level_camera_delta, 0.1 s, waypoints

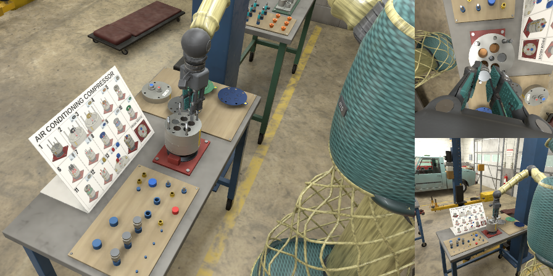R 3 774 963, -1 100 -1, -71 0 70, 22. Camera 991, 5 69 72, 100 -7 0

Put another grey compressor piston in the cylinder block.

R500509501500501500478
